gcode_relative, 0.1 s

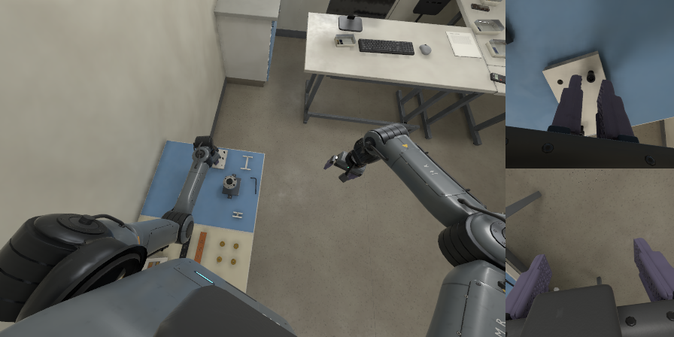R 587 -195 233, 0 0 -100, 0 -100 0, 94. L 415 381 51, 0 0 -100, 15 99 0, 20. Base. Camera 207 25 933, 29 16 -94, 47 -88 0

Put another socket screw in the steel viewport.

T2 G91 G1 X0.0 Y0.0 Z-3.5
